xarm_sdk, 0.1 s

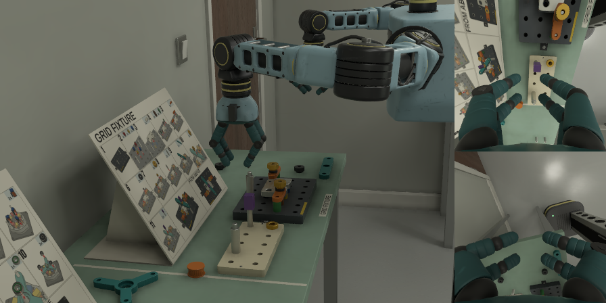R 349 -347 150, 0 1 -100, -97 25 0, 30, tips 19 -23 109, 19 23 109, -19 23 109, -19 -22 109. L 414 334 174, 1 -1 -100, -100 -4 -1, 28, tips 19 22 131, 19 -22 131, -19 -22 131, -19 22 131. Base. Camera 89 1582 596, 26 -92 -30, -97 -25 -5
right.set_servo_cartesian([348.8, -346.7, 150.0, 180.0, 0.3, -104.7])
right.set_gripper_position(227)
right.move_thumb(18.6, -22.7, 109.0)
right.move_index(18.6, 23.3, 109.0)
right.move_middle(-18.6, 23.1, 108.9)
right.move_ring(-18.6, -22.4, 108.6)
left.set_servo_cartesian([413.7, 333.8, 173.6, -179.4, -0.4, -88.0])
left.set_gripper_position(214)
left.move_thumb(18.7, 22.2, 130.7)
left.move_index(18.6, -22.2, 131.0)
left.move_middle(-18.6, -21.8, 130.7)
left.move_ring(-18.6, 21.9, 130.6)
base.move(0.0, 0.0, 0.0)

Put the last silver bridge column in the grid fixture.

right.set_servo_cartesian([348.9, -346.7, 150.0, 180.0, 0.2, -104.7])
right.move_thumb(18.6, -22.6, 108.9)
right.move_index(18.6, 23.5, 109.0)
right.move_middle(-18.6, 22.5, 108.2)
right.move_ring(-18.6, -22.5, 108.7)
left.set_servo_cartesian([395.5, 414.8, 143.3, -179.7, 0.3, -65.2])
left.set_gripper_position(215)
left.move_thumb(18.7, 22.6, 130.7)
left.move_index(18.6, -22.3, 130.8)
left.move_middle(-18.6, -21.1, 130.5)
left.move_ring(-18.6, 22.0, 130.5)
base.move(0.0, 0.1, 0.0)
